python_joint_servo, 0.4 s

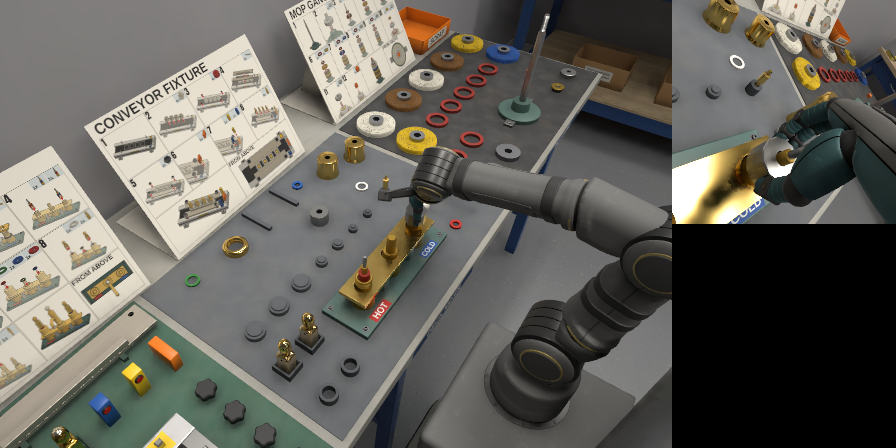R joints 1 -21 -4 126 -37 59 72, 369 -107 93, 0 1 -100, 48 -88 -1, 34, tips 13 16 104, 20 63 106, 5 63 105. Torso joints 353. Base. Camera 85 541 779, 41 -56 -72, -81 -59 -1
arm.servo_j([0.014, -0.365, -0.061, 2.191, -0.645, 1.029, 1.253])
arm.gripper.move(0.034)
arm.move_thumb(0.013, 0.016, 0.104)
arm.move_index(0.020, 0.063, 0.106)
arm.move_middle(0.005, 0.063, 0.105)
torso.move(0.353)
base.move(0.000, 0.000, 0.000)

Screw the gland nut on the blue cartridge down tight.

arm.servo_j([0.104, -0.092, 0.098, 1.944, -0.628, 1.459, 1.903])
arm.gripper.move(0.032)
arm.move_thumb(0.012, 0.016, 0.105)
arm.move_middle(0.005, 0.063, 0.106)
